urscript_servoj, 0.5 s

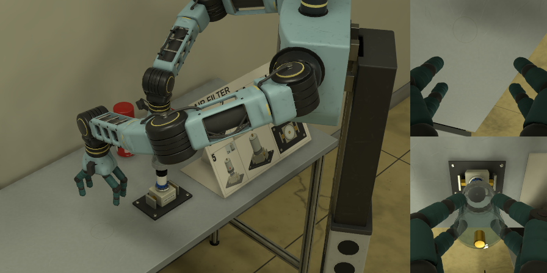R joints 81 14 -109 88 81 -69 -159, 432 -10 1009, 0 -1 -100, -56 -83 1, 30, tips 20 -22 130, 19 24 131, -19 23 131, -19 -23 130. L joints 75 32 -99 71 -97 70 -150, 541 188 1000, -1 0 -100, -98 20 1, 81, tips 19 49 131, 19 -49 131, -19 -49 131, -19 49 131. Torso joints 912. Base. Camera 47 1472 2161, 14 -80 -59, -98 -18 1
servoj([1.4105, 0.2468, -1.9078, 1.5360, 1.4099, -1.1987, -2.7692]) # right
rq_move(186) # right
set_thumb([0.020, -0.022, 0.130]) # right
set_index([0.019, 0.024, 0.131]) # right
set_middle([-0.019, 0.023, 0.131]) # right
set_ring([-0.019, -0.023, 0.130]) # right
servoj([1.3039, 0.5520, -1.7255, 1.2423, -1.6976, 1.2234, -2.6149]) # left
rq_move(70) # left
set_thumb([0.019, 0.049, 0.131]) # left
set_index([0.019, -0.049, 0.131]) # left
set_middle([-0.019, -0.049, 0.131]) # left
set_ring([-0.019, 0.049, 0.131]) # left
set_torso([0.912])
set_base([0.000, 0.000, 0.0000])

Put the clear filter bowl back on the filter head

servoj([1.3995, 0.2349, -1.9106, 1.5242, 1.4016, -1.1882, -2.7805]) # right
rq_move(221) # right
set_thumb([0.019, -0.001, 0.122]) # right
set_index([0.020, -0.011, 0.114]) # right
set_middle([-0.018, -0.011, 0.115]) # right
set_ring([-0.018, 0.010, 0.114]) # right
servoj([1.3039, 0.5513, -1.7255, 1.2440, -1.6979, 1.2235, -2.6125]) # left
set_thumb([0.018, 0.049, 0.131]) # left
set_base([0.000, 0.000, -0.0002])
